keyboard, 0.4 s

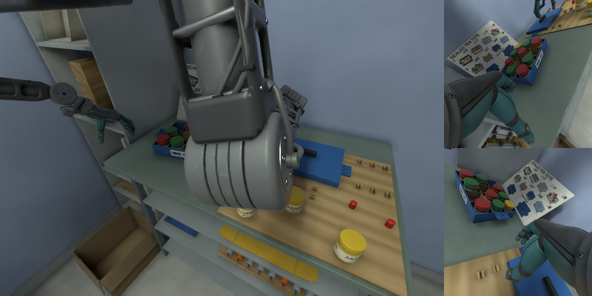R 115 414 582, 0 100 0, -26 0 97, 71, tips 15 4 125, 24 89 126, 6 90 125, -10 40 66. L -438 418 680, 0 100 0, -86 0 -50, 96, tips 15 12 123, 21 -106 124, 4 -106 125, -13 -107 122. Base. Camera 532, -3 59 81, 100 5 0

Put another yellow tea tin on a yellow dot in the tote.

R> d41 s72 e4
